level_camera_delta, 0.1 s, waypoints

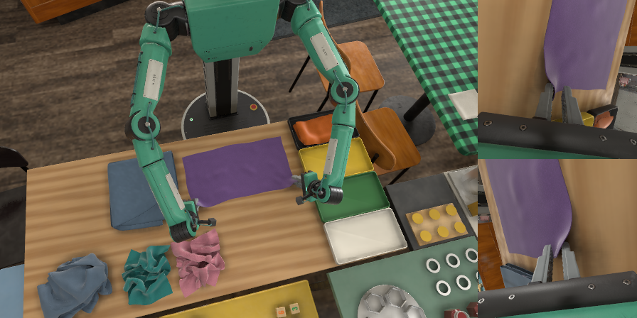R -130 1270 370, 11 74 67, 18 65 -74, 14. L 279 1266 475, -42 73 53, -18 -65 74, 14. Base. Camera 1293, 3 91 41, 100 -3 0

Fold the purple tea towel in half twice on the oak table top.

R504499481500500499500 L504500481 B500500500
